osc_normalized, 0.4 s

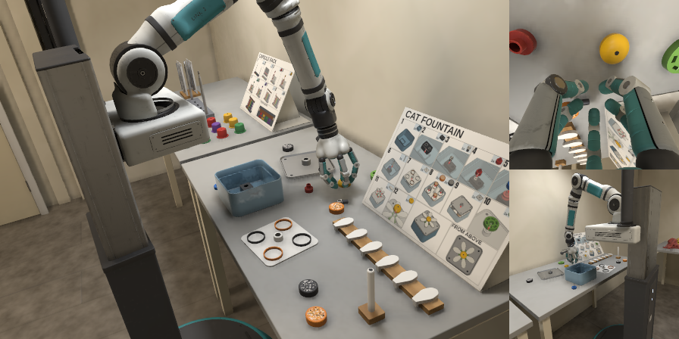R 551 -91 52, 8 -21 -97, 37 -90 23, 35, tips 0 -26 147, 23 -8 146, 15 20 146, -15 20 146, -24 -8 146. Base. Camera -122 -983 686, 36 82 -45, 87 -46 -14

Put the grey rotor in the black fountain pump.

[-0.085, -0.134, 0.090, 0.213, 0.085, 0.005, 0.32, 0.000, -0.034, 0.000, 0.029, -0.007, -0.003, 0.021, 0.026, -0.001, -0.019, 0.027, -0.002, -0.036, -0.007, -0.003, 0.000, 0.000, 0.000]
